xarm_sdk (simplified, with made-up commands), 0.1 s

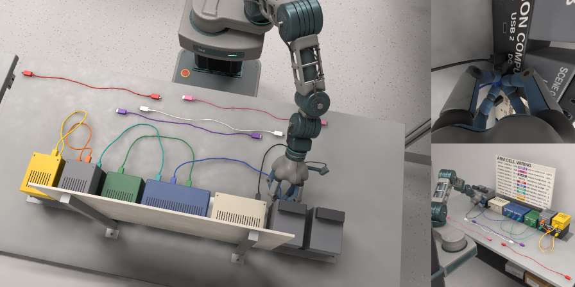R 657 323 59, 69 -6 -72, 49 -69 53, 8, tips 0 -19 155, 9 0 151, 0 8 151, -20 0 156. Base. Camera 926 153 1248, -33 -5 -94, -17 98 1
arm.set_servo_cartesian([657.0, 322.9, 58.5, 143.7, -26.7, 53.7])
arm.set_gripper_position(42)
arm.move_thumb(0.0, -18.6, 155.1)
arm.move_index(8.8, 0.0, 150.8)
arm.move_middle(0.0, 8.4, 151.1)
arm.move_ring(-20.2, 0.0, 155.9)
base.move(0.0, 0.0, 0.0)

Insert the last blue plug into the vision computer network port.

arm.set_servo_cartesian([655.9, 321.9, 58.4, 143.5, -26.8, 53.6])
arm.set_gripper_position(0)
arm.move_thumb(0.0, -1.1, 145.1)
arm.move_index(-8.6, 0.0, 138.4)
arm.move_middle(0.0, -8.9, 138.2)
arm.move_ring(7.8, 0.0, 137.9)
